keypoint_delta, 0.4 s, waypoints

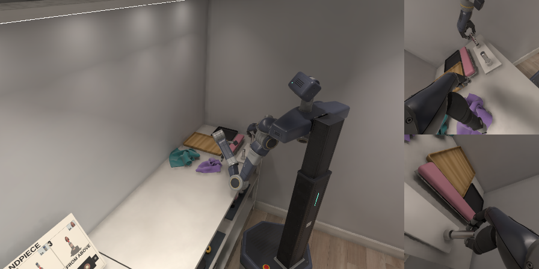R 414 1067 1798, 19 93 33, -85 -1 52, 15, tips 15 30 124, 24 59 125, 6 61 125, -10 43 56, -22 42 51. L 177 1055 1518, -1 100 0, -36 0 -93, 96, tips 15 12 123, 21 -106 124, 4 -106 125, -13 -107 122, -28 -104 102. Base. Camera 1179, 1 51 86, 100 -2 0

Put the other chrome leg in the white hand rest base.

R501506500485501507510501491t502512497i499493498m500495498r500500500l501499500 L500500500 B500500500
